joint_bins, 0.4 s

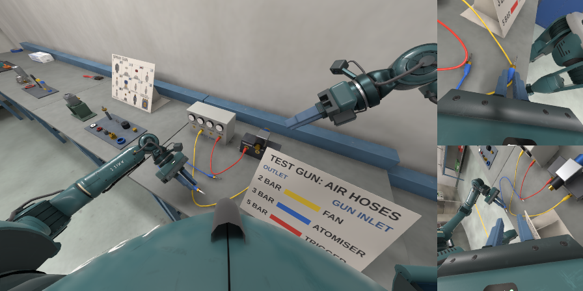R joints 97 71 -87 115 -54 61 9, 416 -174 334, 11 72 -69, 53 -63 -57, 29. L joints 29 39 -41 95 -81 87 -74, 364 113 83, -37 -69 -62, -92 37 14, 12. Torso joints 504. Base. Head 3 47. Camera 109 4 572, 68 3 -73, 5 -100 0

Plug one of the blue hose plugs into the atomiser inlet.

128 128 128 128 128 128 128 67 118 131 135 148 120 95 190 0 128 128 128 128 128 128
